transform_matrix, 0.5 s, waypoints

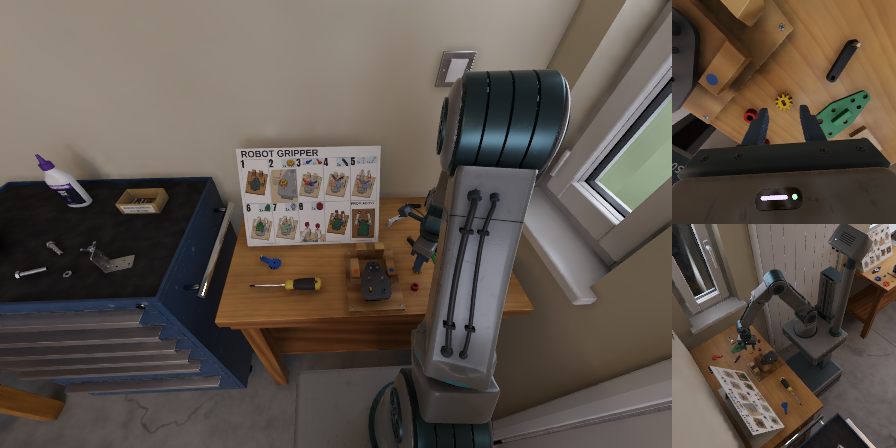R 438 -118 51, 0 0 -100, 77 -63 0, 42. Base. Camera 3 146 683, 68 -3 -73, -5 -100 0
matrix: 0.634 0.774 0.000 0.438 0.774 -0.634 0.003 -0.118 0.002 -0.002 -1.000 0.051; gripper: 0.042
base: 0.000 0.000 0.000

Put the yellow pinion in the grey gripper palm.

matrix: 0.627 0.779 0.000 0.440 0.779 -0.627 0.003 -0.117 0.002 -0.001 -1.000 0.015
